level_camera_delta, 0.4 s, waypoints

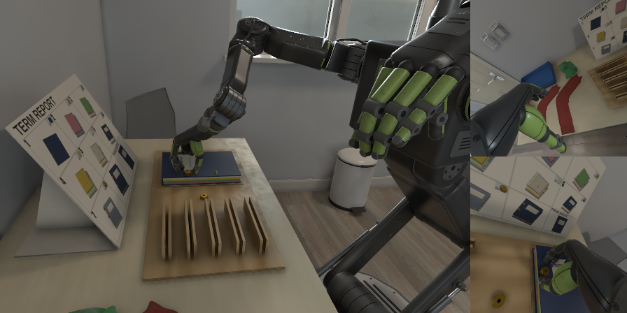R -104 413 785, -1 100 0, -93 -1 36, 28, tips 15 25 124, 24 69 125, 6 68 125, -10 40 66, -22 39 59. L 197 124 347, 0 100 0, 92 0 39, 96, tips 15 12 123, 21 -106 124, 4 -106 125, -13 -107 122, -28 -104 102. Base. Camera 466, 3 43 90, 100 -6 0

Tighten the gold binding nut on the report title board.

R502501500501402500501t500500500m500500500r500500500l500500500 L500500501500500500500 B500500500
